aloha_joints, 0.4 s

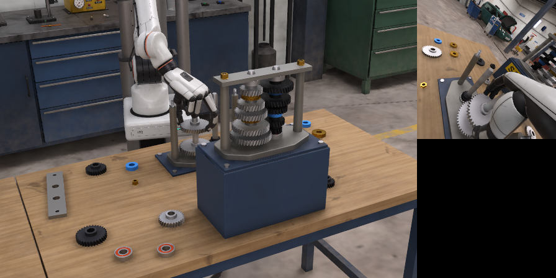R joints -1 -10 130 29 54 -97, 467 129 939, 0 0 -100, 55 83 0, 87, tips 22 13 177, 34 121 178, 9 122 177, -15 61 79, -32 60 72. Torso joints 425. Base. Camera 2159 -73 1676, -90 13 -43, 16 99 -2
[-0.018, -0.181, 2.271, 0.507, 0.937, -1.688, 0.64, 0.022, 0.013, 0.177, 0.034, 0.121, 0.178, 0.009, 0.122, 0.177, -0.015, 0.061, 0.079, -0.032, 0.060, 0.072, 0.425, 0.000, 0.000, 0.000]

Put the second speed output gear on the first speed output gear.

[-0.017, -0.176, 2.276, 0.518, 0.926, -1.697, 0.53, 0.021, 0.048, 0.172, 0.032, 0.105, 0.177, 0.009, 0.104, 0.174, -0.015, 0.062, 0.079, -0.031, 0.060, 0.072, 0.425, 0.000, 0.000, 0.000]
